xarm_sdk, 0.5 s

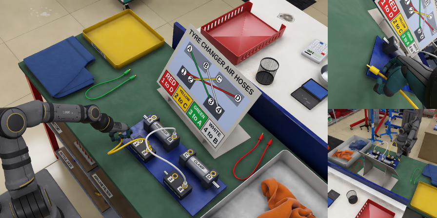R 471 118 23, -6 -14 -99, 93 -38 0, 10, tips 14 24 91, 15 55 92, 5 36 63. Base. Camera 36 -594 1315, 41 45 -80, 77 -63 4
arm.set_servo_cartesian([470.5, 118.2, 22.6, -179.9, 8.8, 67.7])
arm.set_gripper_position(101)
arm.move_thumb(14.5, 23.7, 90.7)
arm.move_index(14.7, 55.4, 91.8)
arm.move_middle(5.1, 36.5, 62.5)
base.move(0.0, 0.0, 0.0)

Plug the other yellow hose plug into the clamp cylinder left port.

arm.set_servo_cartesian([470.9, 118.9, 24.9, -179.9, 8.8, 67.7])
arm.set_gripper_position(2)
arm.move_thumb(14.5, 28.7, 90.7)
arm.move_index(15.8, 46.2, 92.0)
arm.move_middle(5.3, 36.5, 63.1)
base.move(0.0, 0.1, 0.0)
